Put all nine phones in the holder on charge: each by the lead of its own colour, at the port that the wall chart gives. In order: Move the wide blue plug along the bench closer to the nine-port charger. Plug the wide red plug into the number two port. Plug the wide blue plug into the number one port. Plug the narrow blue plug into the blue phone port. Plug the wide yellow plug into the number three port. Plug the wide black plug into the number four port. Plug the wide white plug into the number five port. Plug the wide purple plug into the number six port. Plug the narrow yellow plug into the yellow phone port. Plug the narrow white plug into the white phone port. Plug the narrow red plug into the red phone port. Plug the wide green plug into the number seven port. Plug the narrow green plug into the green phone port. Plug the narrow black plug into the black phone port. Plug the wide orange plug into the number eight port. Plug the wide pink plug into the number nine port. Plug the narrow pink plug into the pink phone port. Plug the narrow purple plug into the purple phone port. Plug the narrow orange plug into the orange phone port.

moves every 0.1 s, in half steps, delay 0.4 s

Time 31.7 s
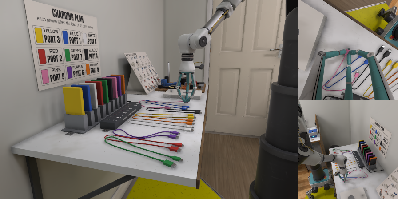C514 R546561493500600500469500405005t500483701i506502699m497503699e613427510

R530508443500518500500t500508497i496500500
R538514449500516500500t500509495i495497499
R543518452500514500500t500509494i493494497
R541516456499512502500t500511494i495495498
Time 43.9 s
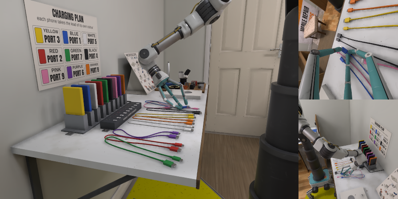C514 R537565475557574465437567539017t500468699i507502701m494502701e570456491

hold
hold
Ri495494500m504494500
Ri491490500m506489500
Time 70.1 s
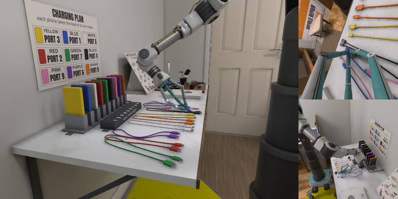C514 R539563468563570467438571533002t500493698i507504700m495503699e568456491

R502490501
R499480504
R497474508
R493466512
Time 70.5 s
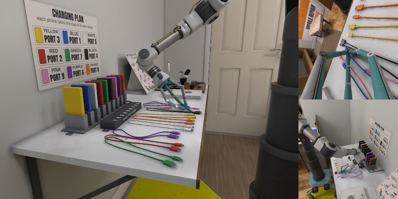C514 R540563468563570467438571533002t500492698i508503699m495503698e568456491

R492464514
R494472511
R498486506
hold
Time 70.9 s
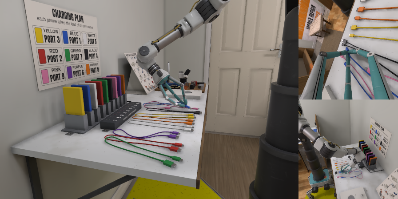C514 R539559470563571467438571533002t500492698i508503699m495502698e569454492

hold
hold
R493482490497488510500
R484464481496476522500
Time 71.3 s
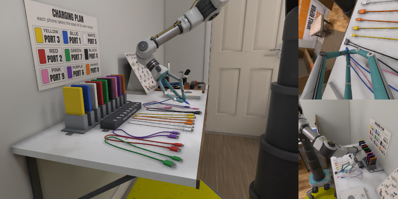C514 R538555471563571467438571533002t500492698i508503699m495502698e570452494

R478448476494468531500e520460530
R478446476493466532500
R476446475493466532500
R475448474493466532500
R478448473494468531500
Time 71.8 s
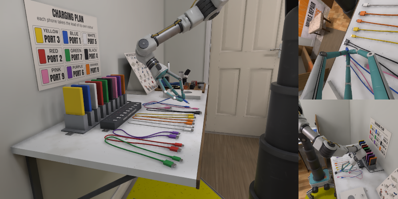C514 R535551469559576472428565525002t500492698i508503699m495502698e572448497

R478450473494468531500
R478454473492468531500
R474458471492466531500
R476464469492466531500
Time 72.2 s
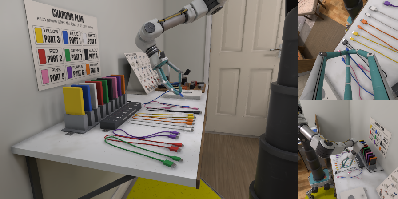C514 R530542465548586480413550506002t500492698i508503699m495502698e577442502

R475468466493466532500
R474476465493466532500
R473482462493466532500
R470490460493466532500
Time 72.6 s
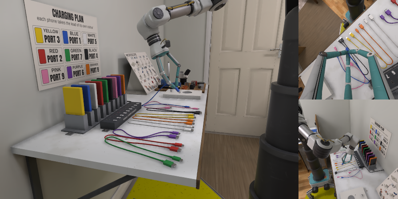C514 R525535461536592485407535489002t500492698i508503699m495502698e581438504

R471498458493466532500
R469506454493466532500
R469512452493466532500
R466518449493466532500e495514494
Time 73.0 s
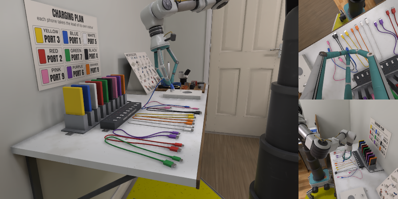C514 R518531455519597487407514466002t500492698i508502699m495502698e584437505

R467524448493466532500
R464528448495468534500
R465530446493468532500
R465528446493466532500
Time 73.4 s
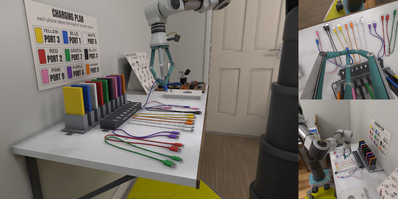C514 R512532448505599486414497450002t500492698i508502699m495502698e585439505

R464528448492466534500
R464530448494466535500
R466530452493468532500
R478522466496478522500
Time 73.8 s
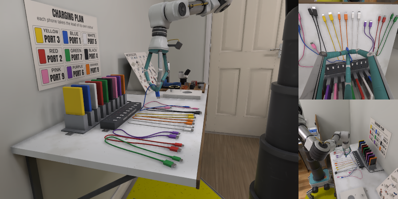C514 R504537438489598482427480434002t500492698i508502699m495502698e585443503

R489510482
hold
R503502500500500503500
hold
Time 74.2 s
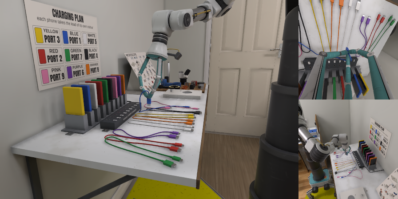C514 R497541429476594475447465423001t500492698i508502699m495502698e585448501

hold
R502500501
hold
hold
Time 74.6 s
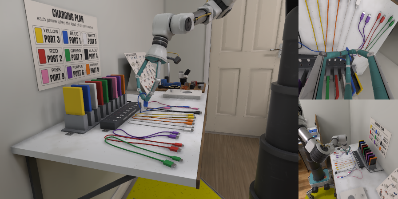C514 R496542427473593474450463421001t500492698i508502699m495502698e585448501

hold
R500500503
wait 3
R470502487500504500500
R438502476500508503500
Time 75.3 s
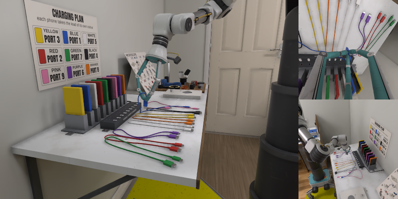C514 R496542428473593474450463421001t500492698i508502699m495502698e585448501

R410502463500510503500
R406504462499512504500e420528457
R406504465499510504500t500500501i497503500m496504503e421524456
R404506475501508506500
R414510488500506503500
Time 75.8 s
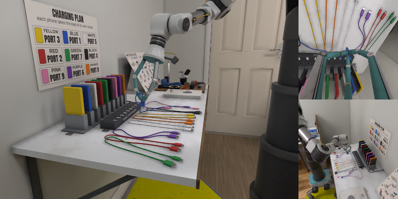C514 R489542426472593475448463423001t500492698i508502699m495502698e579451497

R420510497
R436520509
R446516515
R465512514
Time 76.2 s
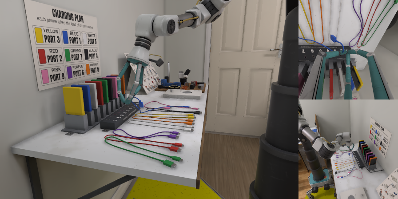C514 R471543421468592476445462426003t500490700i506503699m494503700e567455490

hold
hold
hold
hold
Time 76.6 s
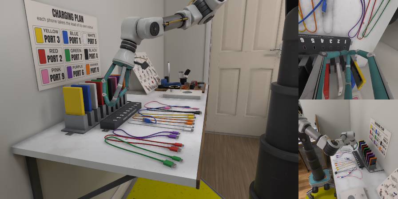C514 R461546422469592477444462426002t500491699i506503699m494503700e560456486

hold
hold
hold
R504502501
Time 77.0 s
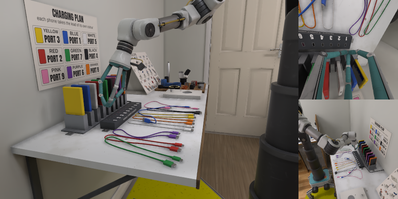C514 R460546423468592477444462426002t500491699i506503699m494503700e560456486

hold
hold
hold
hold
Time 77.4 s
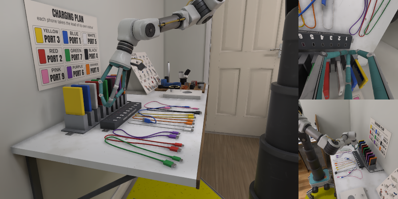C514 R460546423468592477444462426002t500491699i506503699m494503700e560456486

hold
hold
hold
R532494507508492493500
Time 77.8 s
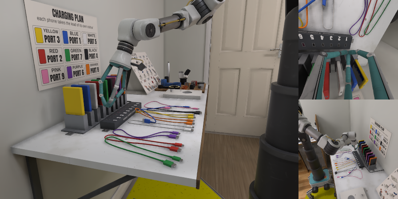C514 R460546423468592477444462426002t500491699i506503699m494503700e560456486

R562486511516486485500
R586484515521480478500
R591490515524478475500
R585502516522480477500
R576512515520480480500
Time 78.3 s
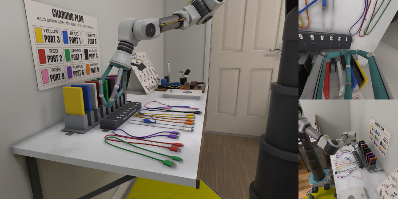C514 R463546423471593478445465425002t500491699i506503699m494503700e561455487

R569522514517484480500e490490500
R568528516516484482500
R565532516516486482500
R559532514515486484500
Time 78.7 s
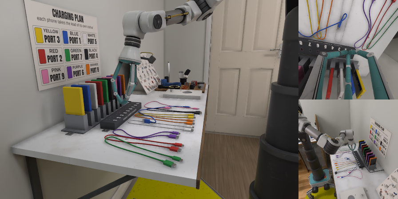C514 R478545426485598488451482415002t500491699i506503699m494503700e561451490

R543524510
hold
R509504502501498498500
hold
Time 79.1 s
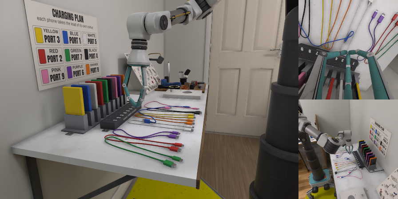C514 R492550430498600498459497409002t500491699i506503699m494503700e560451490

hold
Rt500487500i508504500m493504500
hold
Rt500488500
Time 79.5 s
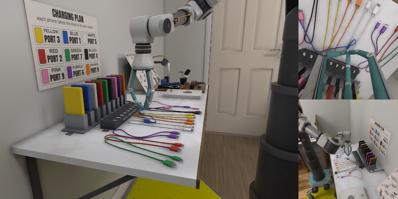C514 R494551430500600500461500408002t500491699i506503699m494503700e560451489

hold
Ri500501500
hold
hold
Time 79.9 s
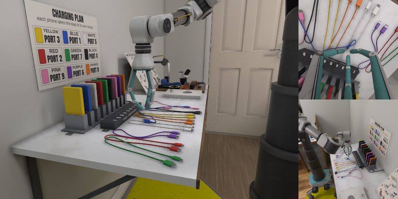C514 R494551430500600500461500408023t500477700i513507699m487507700e560451489

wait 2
R494520505500508500500
R487540508500514500500
R483554510500518500500
R484552508502516501500
R491544506502512501500
R499536502
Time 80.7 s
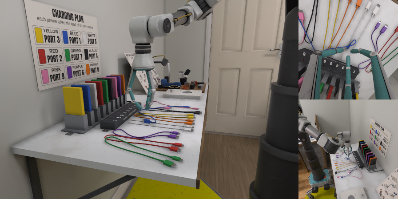C514 R494553431500600500459500409024t500475700i513508699m487507700e560452488

R506530499499502502500
R510526497
R514516495
R518510493
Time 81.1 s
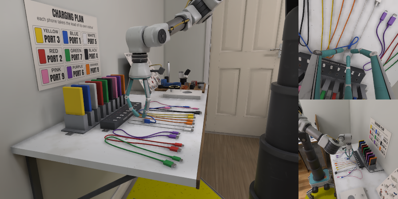C514 R491561432501600501451501413024t500475700i513508699m487507700e559456485

R519504492
R519502492
R514500495
hold
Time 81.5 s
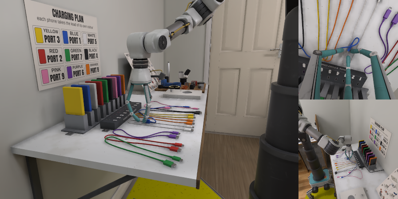C514 R492565431500600500451500413024t500475700i513508699m487507700e560458484

hold
hold
Rt500512500i492495500m507496500
hold
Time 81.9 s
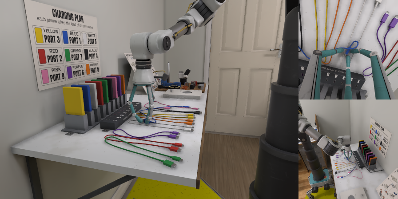C514 R495565429500600500451500413024t500475700i513508699m487507700e561458485

Rt500508500
Rt500502500
Rt500503499i497497499m502499499
Rt500504499i496497499m503498498
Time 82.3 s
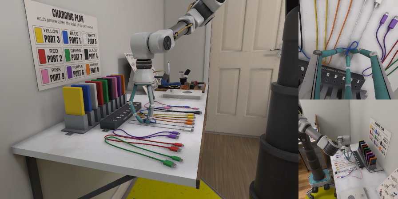C514 R495565429500600500451500413009t500485700i507505700m492504700e561458485

Rt500505499i496496499m504497498
Rm504497498
Rt500506498i496496498m505497498
Ri497495498m505496498
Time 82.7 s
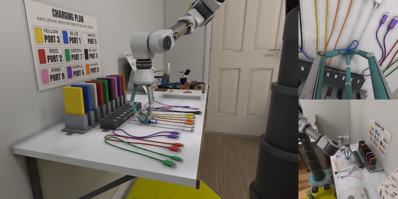C514 R495565429500600500451500413006t500486700i506504700m494504700e561458485

hold
hold
R503494500
R503486502
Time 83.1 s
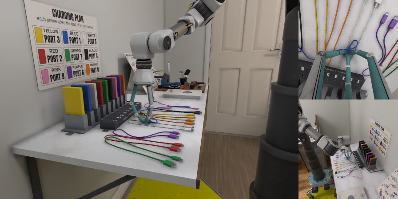C514 R495565429500600500451500413005t500487700i505504700m494504699e561458485

R503480502491500506500
R505482506480500510500
R507488508471500516500e552480541
R504492511466500519500e560480543
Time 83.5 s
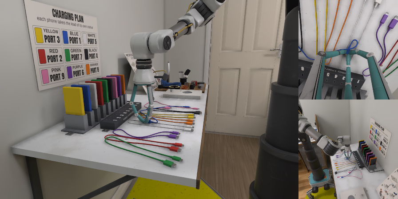C514 R495564429500600500451500413005t500487700i506503700m495504699e561458485

R506496509462500521500e563482539
R506498509462500521500
R506498509462500521500
R506500509462500521500
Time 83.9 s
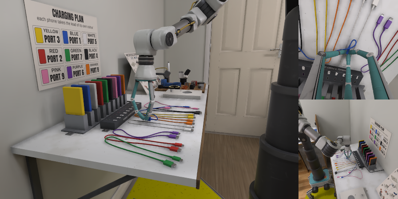C514 R495561429494599489451487414005t500487700i506503700m495504699e569455491

R506502509462500521500
R504502508462500521500
R504502508462500521500
R504502508462500521500
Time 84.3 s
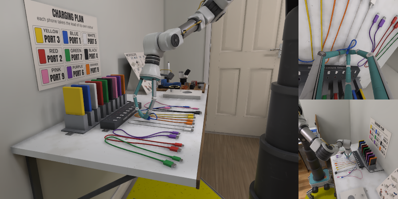C514 R494560429482593467454463419005t500487700i506503700m495504699e580452497

R504504511463500522500
R502502507464502521500
R503500502474500515500
hold
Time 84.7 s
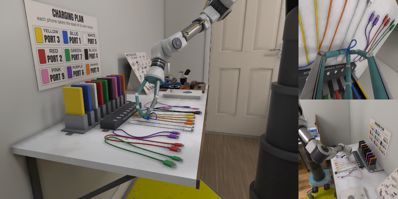C514 R494560429471580447461440430005t500487700i506503700m495504699e586450500

hold
R501500498
R503502500500500500500
R501502498500498500500
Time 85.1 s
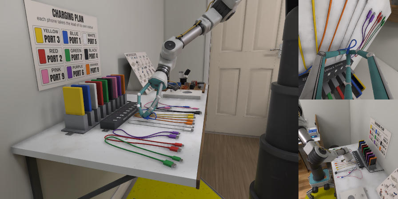C514 R494559430463565434468424444005t500487700i506503700m495504699e590453499

R496500489500484500500e472508491
R490500480500468500500e450516480
R483498472500456500500e432522471
R483498470500452500500e425524464
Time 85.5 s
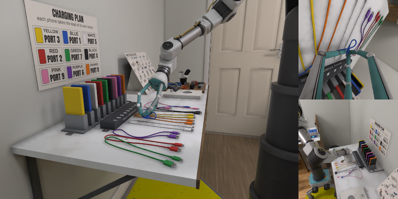C514 R494559429463564433469423444005t500487700i506503700m495504699e590454499

R481498468500450500500e417522458
R482498467500450500500
R480500463500450500500
R481504458501454498500
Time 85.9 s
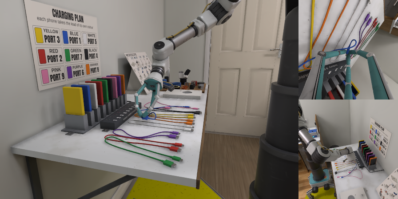C514 R492558424480564426484423438005t500487700i506503700m495504699e581457495

R482512454503466500500
R485518456503478500500
R492516467
hold
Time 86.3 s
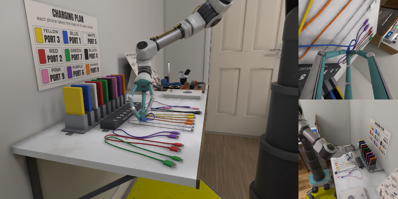C514 R490558419500564423500423436005t500487700i506503700m495504699e567460487

hold
hold
hold
R502506501506500502500
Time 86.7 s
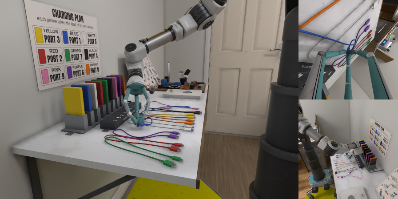C514 R488561412508565424506424436005t500487700i506503700m495504699e560463481

R503508500513500502500
R503510500518500503500
R502510497519500502500e489484504
R502508497513500502500
hold
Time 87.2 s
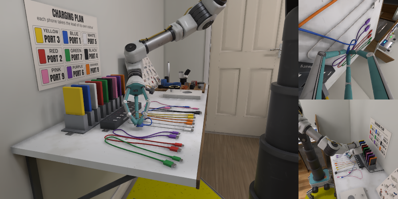C514 R488561412507566425506425434005t500487700i506503700m495504699e560462481

hold
hold
Rt500501500i507504500m491505500
Ri512507500m489506499
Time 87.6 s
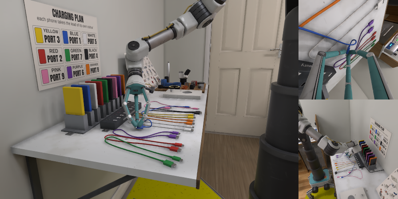C514 R488563412507573432507432427005t500487700i506503700m495504699e559460482

Ri512506499m490505498
Ri506503500m494503500
Rt500499500i498499500m500500501
Ri495497501m502499502
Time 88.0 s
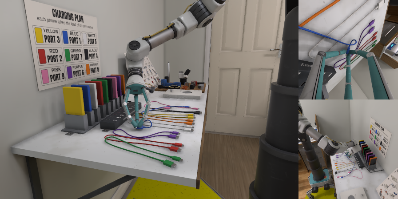C514 R488563412506573432507432427014t500487700i512507700m488507699e560460483

Rm503498501
Ri498499500
Rm501499500
hold
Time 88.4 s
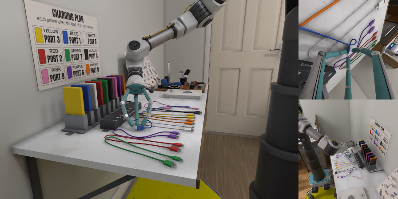C514 R488563412506573432507432427019t500487700i515508700m485509699e560460483

Ri500501500
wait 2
R497498510
R491494518502496501500
R487482520505486506500
R490472513509474512500
R496468505514464515500
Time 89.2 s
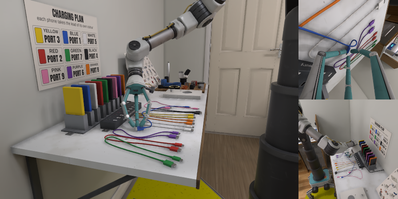C514 R488563413506573432507432427016t500486700i513508700m487508700e559460483

R501472498514460518500
R504480495516458519500
R506488495516458519500e472480494
R508492493516460519500
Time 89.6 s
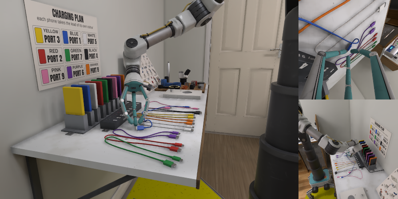C514 R486560415510576435517435426016t500487700i513508700m487508700e557457483

R508494496516460519500
R509496494516460519500
R509496494516458519500
R510498493516458519500
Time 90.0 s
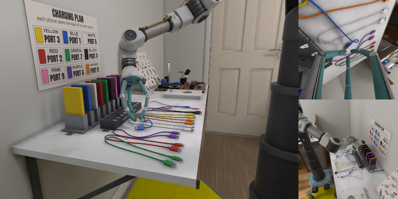C514 R487557415516584447545446428016t500487700i513508700m487508700e553454483

R510500493516458519500
R512500494516460519500
R512502494514460518500
R512502494514460518500
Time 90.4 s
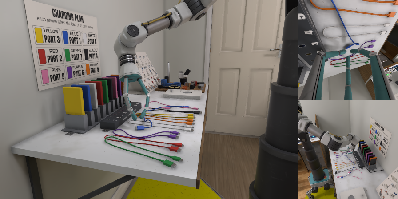C514 R488556415517590460567459438016t500487700i513508700m487508700e551452483

R512502494516458519500
R513502492516458519500
R513502492516458519500e485490494
R513502492516460519500
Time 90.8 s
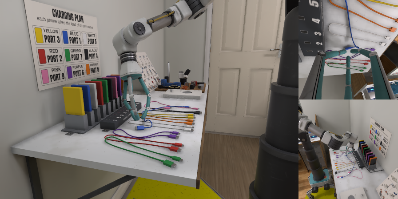C514 R490557415516594471582471451016t500487700i513508700m487508700e550451482

R513502492516460519500
R515502494516460519500
R514502495516458519500
R514504495514458518500
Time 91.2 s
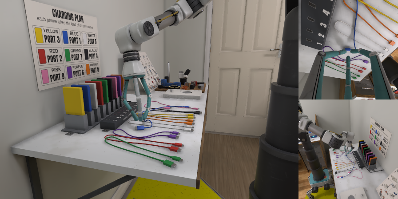C514 R491557414511598483595484472016t500487700i513508700m487508700e548449482

R515504494514462518500
R512504497510474513500
R508502499505486506500
hold
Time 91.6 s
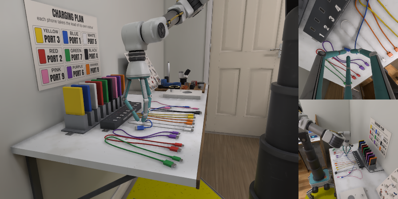C514 R492557414503600494600497495016t500487700i513508700m487508700e548449482

hold
hold
Rt500487500i499499500m502499500
hold
